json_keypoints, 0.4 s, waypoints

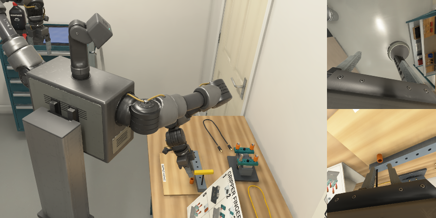R 330 -367 80, 14 -40 -90, 94 33 0, 34. L 346 532 445, 0 0 -100, 0 -100 0, 110. Base. Camera -740 -729 1201, 74 37 -57, 48 -87 6
{"right": {"points": [312.8, -318.6, 188.6, 304.9, -375.5, 79.9, 355.5, -357.6, 80.1]}, "left": {"points": [346.2, 532.3, 564.7, 346.2, 467.1, 444.8, 346.2, 597.1, 444.6]}, "base": [0.0, 0.0, 0.000]}

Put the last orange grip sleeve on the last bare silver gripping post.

{"right": {"points": [312.7, -324.6, 139.4, 304.4, -381.4, 30.6, 355.1, -363.6, 30.7]}, "left": {"points": [345.6, 530.5, 565.0, 345.6, 465.5, 445.1, 345.7, 595.5, 445.0]}}
